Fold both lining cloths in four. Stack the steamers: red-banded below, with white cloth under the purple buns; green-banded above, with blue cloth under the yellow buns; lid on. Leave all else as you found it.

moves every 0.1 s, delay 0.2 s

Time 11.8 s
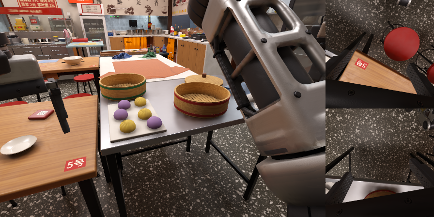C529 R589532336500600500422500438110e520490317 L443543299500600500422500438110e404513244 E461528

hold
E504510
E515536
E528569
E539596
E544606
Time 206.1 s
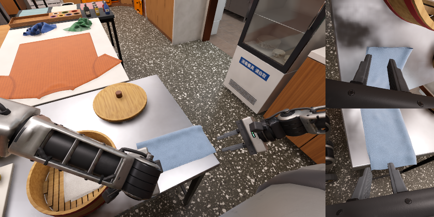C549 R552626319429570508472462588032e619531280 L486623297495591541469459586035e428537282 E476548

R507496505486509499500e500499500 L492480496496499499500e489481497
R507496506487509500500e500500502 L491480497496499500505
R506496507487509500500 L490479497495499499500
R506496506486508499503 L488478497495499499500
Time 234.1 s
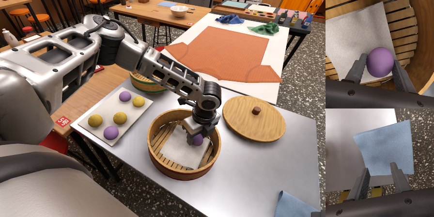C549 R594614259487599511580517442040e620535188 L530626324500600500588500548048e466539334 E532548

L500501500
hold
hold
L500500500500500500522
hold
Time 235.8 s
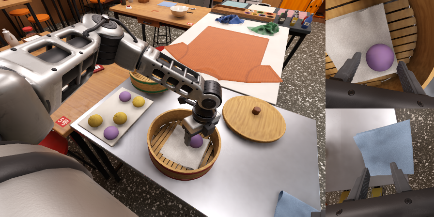C549 R594614259486599511580517442040e620535188 L530624324500600500588500548070e466538335 E532548

L494477501500501500500
Re500500500 L487478502500502500504e485484502
L480481503500503500500
L475483504500503500497
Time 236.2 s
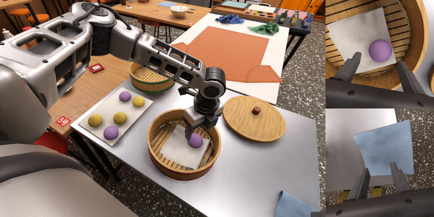C549 R594614259486599511580517442040e620535188 L529614324500600500588500547070e462533336 E532548

L476487504
L481491503500501500500
L489496502
hold
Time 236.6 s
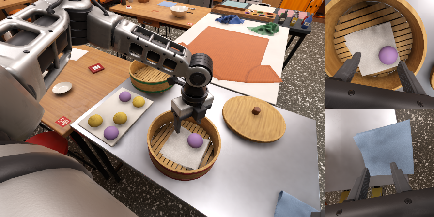C549 R594614259486599511580517442040e620535188 L519607325501600500590499544071e452528336 E532548

L500500500
hold
hold
hold
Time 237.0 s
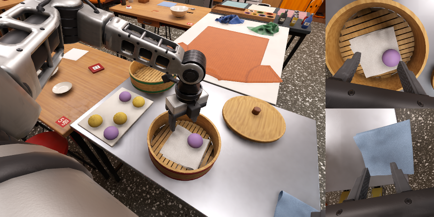C549 R594614259486599511580517442040e620535188 L517605326500600500590500544071e449527336 E532548

L492500500500501500504
L483499500500502500500
L474498501500503500497
L468498502500503501500
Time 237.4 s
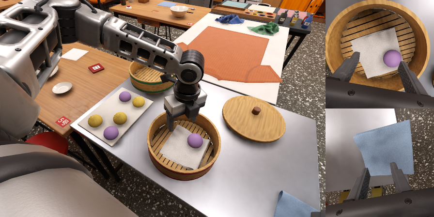C549 R594615259486599511580517442040e620535188 L514605326500600500590500543075e447527336 E532548

L463498502500504501500
L460498502499504500500e459498488
L459499503499504500500e457497485
L459500503500504500500e459500482
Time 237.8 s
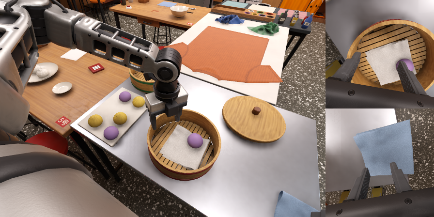C549 R594614259486599511580517442040e620535188 L500604327500600500592500538072e434527334 E532548

L460500503500504500504e459501479
L459501504500504501500
L457503505500505501500
L455505505500505500497
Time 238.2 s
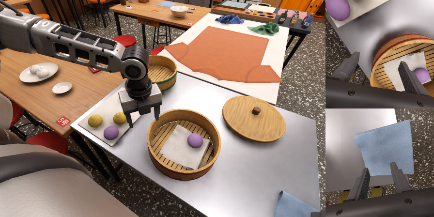C549 R594614259486599511580517442040e620535188 L482604328501600500595500532076e416526326 E532548

L455508506500505500500
L458510505500505501500
L464512505500505501500
L470515505500504500500
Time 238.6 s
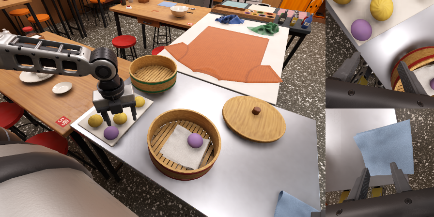C549 R594614259486599511580517442040e620535188 L463607331500600500597500525073e399530312 E532548

L477521505500503500500
L483526505
L491527503500501501500
L497524502
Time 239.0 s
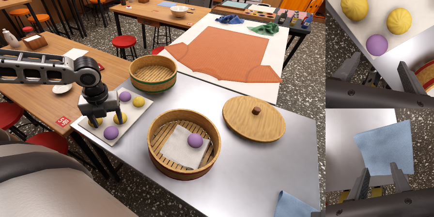C549 R594614259486599511580517442040e620535188 L451615333500600499598500520073e392532303 E532548

L499522500
L500520500
L500518500
L500514500
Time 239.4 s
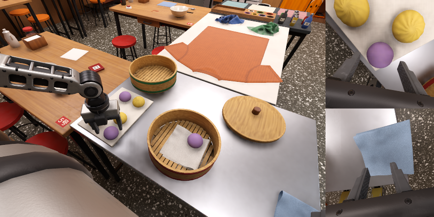C549 R594614259487599511580517442040e620535188 L449625334499600499598501519073e394532307 E532548

L500510500
L500507500
L500504500
hold
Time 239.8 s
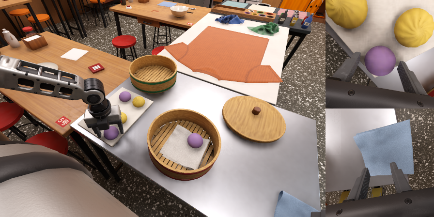C549 R594614259487599511580517442040e620535188 L449631334499600499598501519073e396533310 E532548

hold
L500500500500501500497
L500500500500501500496
hold
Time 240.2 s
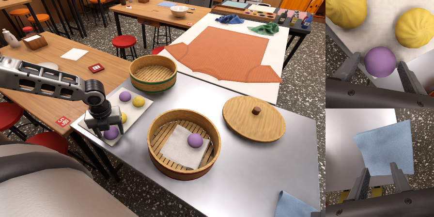C549 R594614259486599511580517442040e620535188 L449631334499600499598501519071e397533310 E532548

L500500500500500500497
hold
L500500500500500500497
hold
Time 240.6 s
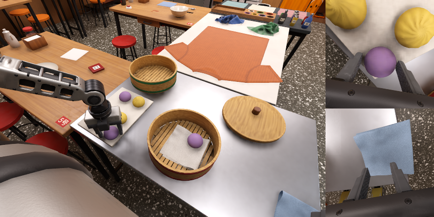C549 R594614259486599511580517442040e620535188 L449632334499600499598501518066e397533310 E532548

L500500500500500500497
hold
L500500500500500500497
hold
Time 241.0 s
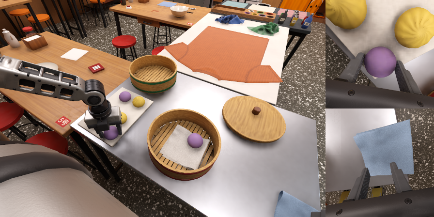C549 R594614259486599511580517442040e620535188 L449632334499600499598501518060e397533310 E532548

L500500500500500500497
hold
L500500500500500500497
hold
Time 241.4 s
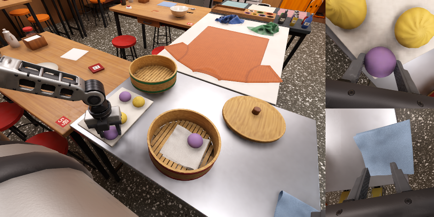C549 R594614259486599511580517442040e620535188 L449632334499600499598501518054e397533310 E532548

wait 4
L500500500500500500497
L500500500500500500496
L500500500500500500508
hold
L500500500500500500508
hold
hold
L500495500
L501490500
L501485500
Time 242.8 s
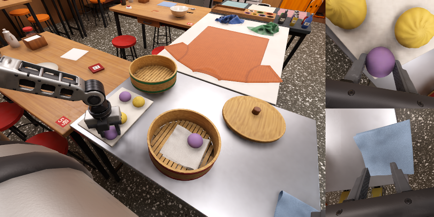C549 R594614259486599511580517442040e620535188 L449632334500600499598501518050e397533310 E532548

L500481500
L501478499
L502476499
L506473498
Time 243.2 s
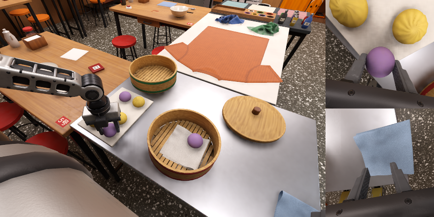C549 R594614259486599511580517442040e620535188 L450625334500600500598501518050e394532307 E532548

L513472496
L522473493500501500500
L530475491
L534481490500501500500
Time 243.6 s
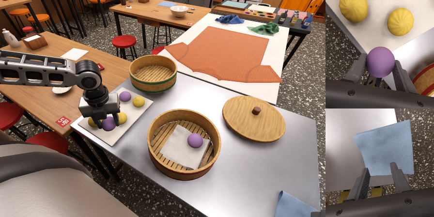C549 R594614259487599511580517442040e620535188 L452614333500600500598500518050e392532304 E532548

L536488490500502500500
L539492489
L542493487500502500500
L545494486500503499500
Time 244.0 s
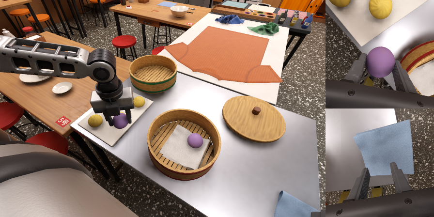C549 R594614259487599511580517442040e620535188 L466606328500600500599500516050e399531313 E532548

L545496486
L544499487499502500500
L542501487499502500500
L543504486500502499500
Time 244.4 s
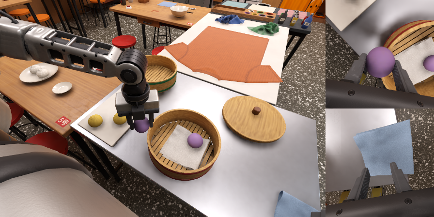C549 R594614259487599510580517442040e620535188 L485603322500600500599500513050e416530326 E532548

L543508485501502499500e550503515
L542511485500502500500
L539513486500502500500
L532515488500502499500
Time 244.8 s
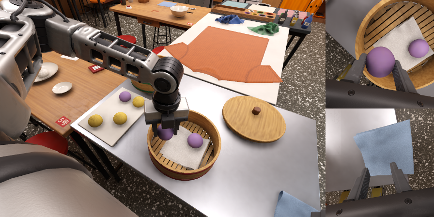C549 R594614259487599511580517442040e620535188 L504605316500600500599500510050e437531334 E532548

L524516491500502499500
L516519494
L510522496
L506524498
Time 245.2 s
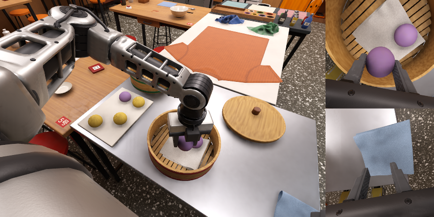C549 R594615259487599510580517442040e620535188 L518612311500600500600500507050e454536336 E532548

L503523499
L502521500
L500517500e503506499
L500514500
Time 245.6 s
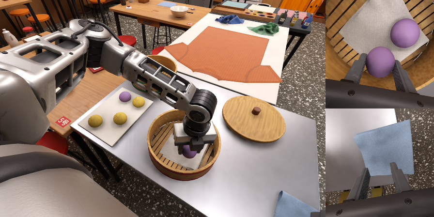C549 R594615259487599511580517442040e620535188 L521622309500600500600500507050e459542335 E532548

L500511500
L500507500
L500504500
hold
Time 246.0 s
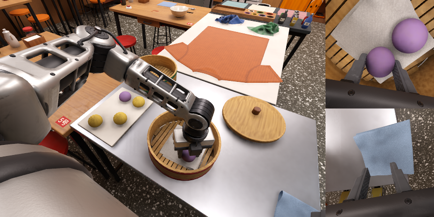C549 R594614259486599511580517442040e620535188 L521628309500600500600500507050e460545334 E532548

L500501500
hold
hold
L500500500500500500520
hold
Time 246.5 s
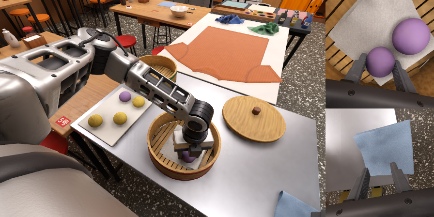C549 R594614259487599511580517442040e620535188 L522629309500600500600500507050e460545334 E532548

hold
hold
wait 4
L499495500
L499489500
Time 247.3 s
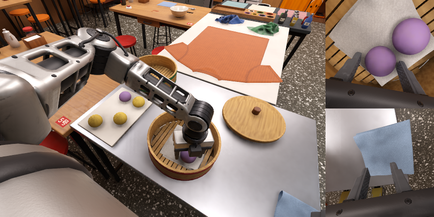C549 R594614259486599511580517442040e620535188 L522629309500600500600500507070e460545334 E532548

L500482500
L501478500
L501476500
L500476501500500500505
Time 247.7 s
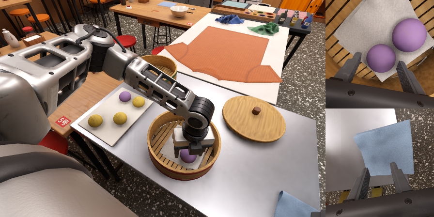C549 R594614259486599511580517442040e620535188 L521625309500600500600500507070e459543335 E532548

L496476504500496500500
L492478509500492500500
L488480516500491500497
L485482521500492500500
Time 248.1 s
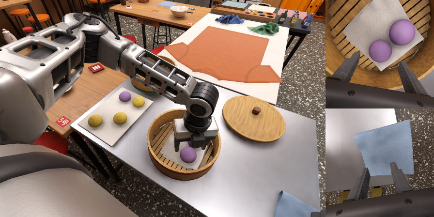C549 R594614259486599511580517442040e620535188 L521614310500600500600500509075e457538336 E532548

L485486520500493501500e479487500
L488491515500495501500
L494495508500497500500
L498499503
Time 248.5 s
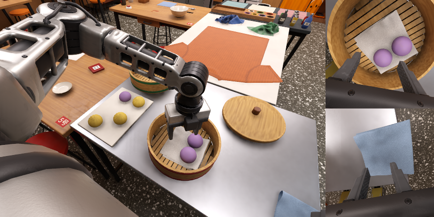C549 R594614259486599511580517442040e620535188 L515607318500600500598500521072e448533336 E532548

hold
L500500500500500500504
L499500501
L494499506500498500500
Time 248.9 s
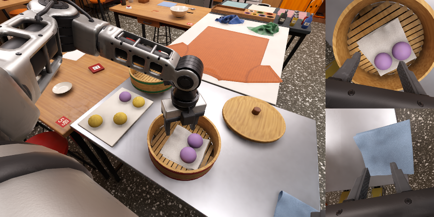C549 R594615259486599511580517442040e620535188 L513606320500600500597500524072e445532336 E532548

L489498512500496500497
L483496519500494500500
L478496524500492500500
L475496528500491500500
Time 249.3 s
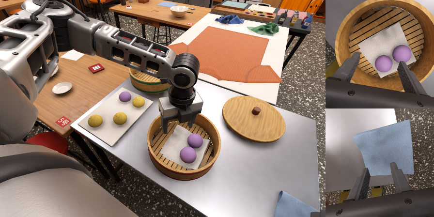C549 R594615259486599511580517442040e620535188 L511605323500600500596500527073e442532335 E532548

L473497530500490500500
L472498531500490500500
L472499530500490501504
L472500530500490501500
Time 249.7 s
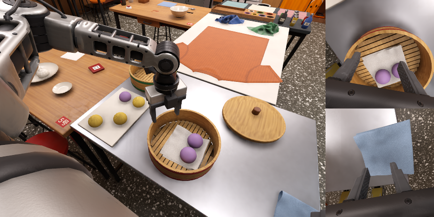C549 R594615259486599511580517442040e620535188 L501603335500600500592500539073e430531333 E532548

L472500530500490500497e481497492
L471500531500490500500e483496492
L471501532500490500500
L470502533501491500500
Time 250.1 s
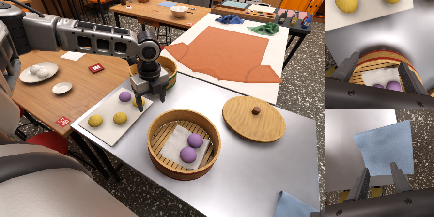C549 R594615259486599511580517442040e620535188 L488603348500600499585500553074e421530329 E532548

L469504534501491500500
L469506535500491500500
L469507534500491501500
L471508531500491501500
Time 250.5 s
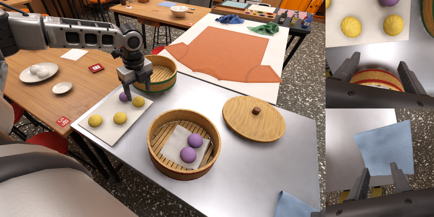C549 R594614259486599511580517442040e620535188 L476604362500600500577500564074e416531326 E532548

L474509528500491500500
L478511524501491500500e504500503
Re500498501 L482513521501492500500e505502503
L485519517501494500500e508508505
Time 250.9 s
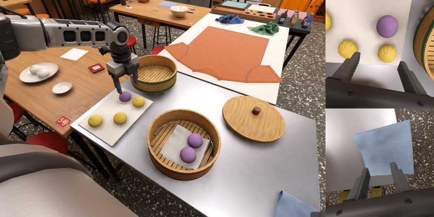C549 R594614259487599511580517442040e620535188 L463607376500600499567501574074e416532326 E532548

L487527513
L492528508500498501500
L497525503
L499522501
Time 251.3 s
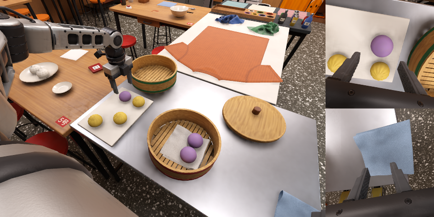C549 R594614259487599510580517442040e620535188 L456615384500600500560500580074e419535328 E532548

L499520500
L500518500
L500516500
L500511500
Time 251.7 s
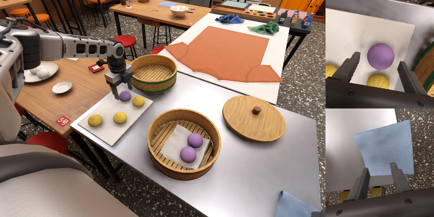C549 R594614259487599511580517442040e620535188 L455626385500600499559501581074e422539329 E532548

L500507500
L500504500
hold
hold
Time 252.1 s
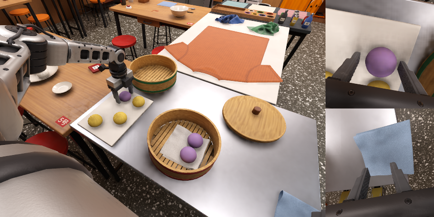C549 R594614259487599511580517442040e620535188 L455631385500600499559501581074e424542329 E532548

L500499500500500500497
L500499500500500500509
L500500500500500500497
hold
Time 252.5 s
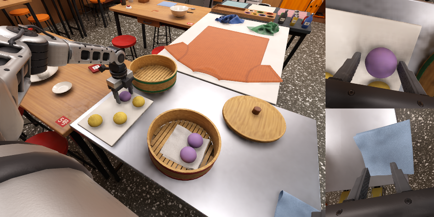C549 R594614259486599511580517442040e620535188 L455631385500600499559501581071e424542329 E532548

L500500500500500500497
hold
L500500500500500500497
hold
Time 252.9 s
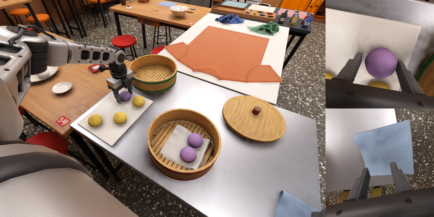C549 R594614259486599511580517442040e620535188 L455631385500600500559501581065e424542329 E532548

L500500500500500500497
hold
L500500500500500500497
hold
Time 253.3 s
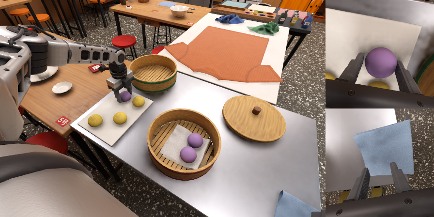C549 R594614259486599511580517442040e620535188 L455631385500600500559501581059e424542329 E532548

L500500500500500500497
hold
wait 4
L500495500500500500497
L500490500500500500496
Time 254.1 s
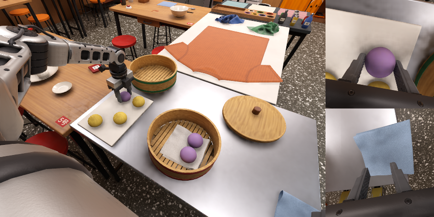C549 R594614259486599511580517442040e620535188 L455631385500600500559501581054e424542329 E532548

L500484500500500499509
L500481500500500500497
L501477500500500500509e494488499
L501476499e493487498
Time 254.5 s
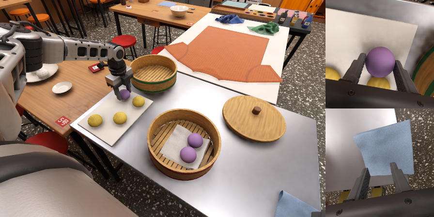C549 R594614259486599511580517442040e620535188 L455626385500600500559500581053e423540329 E532548

L504474496e492487497
L508473491500499500500
L516473484500499500509
L522475477500499500500
